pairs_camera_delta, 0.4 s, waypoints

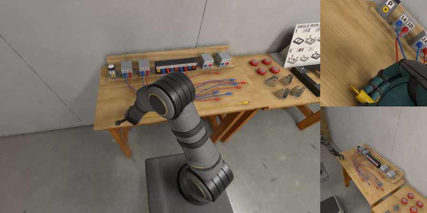R -154 60 802, -7 56 82, -16 -82 55, 13, tips 12 25 105, 20 52 106, 5 50 106. Base. Head -9 55. Camera 1554, 0 -58 -82

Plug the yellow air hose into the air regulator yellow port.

position x=+0 y=-16 z=-16 rotation rx=-0.1 ry=+6.6 rz=+9.2 grip=-13 thumb thumb_x=+1 thumb_y=+11 thumb_z=-3 index index_x=+0 index_y=-5 index_z=-2 middle middle_x=+0 middle_y=-5 middle_z=-1 | base forward=+0 left=+0 turn_left=+0.0 | head pan=+0.1 tilt=+0.0
